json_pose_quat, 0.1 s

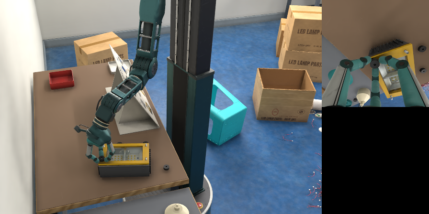R 454 183 96, 0 0 -100, -99 -11 0, 23, tips 0 -21 153, 16 9 153, -17 10 153. Base. Camera 867 1204 1117, -46 -67 -58, -83 56 0
{"arm": {"position": [0.454, 0.183, 0.096], "rotation": [0.002, 0.745, -0.667, 0.000], "gripper": 0.023, "thumb": [0.000, -0.021, 0.153], "index": [0.016, 0.009, 0.153], "middle": [-0.017, 0.010, 0.153]}, "base": [0.000, 0.000, 0.000]}

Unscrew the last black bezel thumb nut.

{"arm": {"position": [0.455, 0.183, 0.099], "rotation": [0.002, 0.578, -0.816, -0.001], "gripper": 0.033, "thumb": [0.000, -0.027, 0.152], "index": [0.022, 0.013, 0.153], "middle": [-0.023, 0.013, 0.152]}}
